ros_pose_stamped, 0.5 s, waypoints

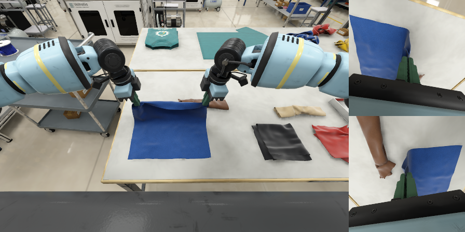R 544 -125 964, 9 14 -99, -99 -13 -11, 2. L 543 153 963, 9 -14 -99, 100 3 8, 2. Base. Head 0 52. Camera 160 0 1363, 62 0 -79, 0 -100 0
right_pose: {position: {x: 0.5443, y: -0.1253, z: 0.9639}, orientation: {x: -0.750, y: 0.656, z: 0.012, w: 0.082}}
right_gripper: {position: 0.0025}
left_pose: {position: {x: 0.5427, y: 0.1528, z: 0.9628}, orientation: {x: 0.697, y: 0.713, z: -0.018, w: 0.079}}
left_gripper: {position: 0.0019}
base: {forward: 0.0000, left: 0.0000, turn_left: 0.000}
head: {pan: 0.000, tilt: 0.908}

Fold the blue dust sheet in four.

right_pose: {position: {x: 0.4849, y: -0.1244, z: 0.9376}, orientation: {x: -0.745, y: 0.663, z: 0.074, w: 0.022}}
right_gripper: {position: 0.0000}
left_pose: {position: {x: 0.4851, y: 0.1558, z: 0.9389}, orientation: {x: 0.705, y: 0.705, z: -0.075, w: 0.016}}
left_gripper: {position: 0.0000}
base: {forward: 0.0002, left: 0.0000, turn_left: 0.000}
head: {pan: -0.001, tilt: 0.907}
